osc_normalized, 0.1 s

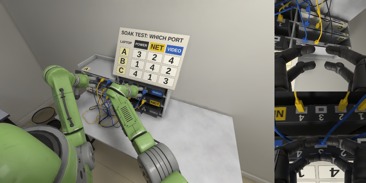R 630 284 1039, 83 0 -56, 0 100 0, 9, tips 18 -9 131, 18 16 130, -18 6 131, -18 -6 130. L 494 523 1110, 70 25 -66, -34 94 0, 18, tips 18 17 130, 18 -17 130, -18 -16 131, -18 17 131. Base. Head 25 41. Camera 109 39 1531, 68 31 -66, 42 -91 0

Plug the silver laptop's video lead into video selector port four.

[0.010, 0.001, 0.000, 0.000, 0.000, 0.000, 1.00, 0.000, 0.023, -0.017, 0.000, -0.030, -0.022, 0.000, -0.029, -0.025, 0.000, 0.023, -0.025, 0.000, 0.000, 0.000, 0.000, 0.000, 0.000, 0.72, 0.000, 0.000, 0.000, 0.000, 0.000, 0.000, 0.000, 0.000, 0.000, 0.000, 0.000, 0.000, 0.000, 0.000, 0.000, 0.000, 0.000]
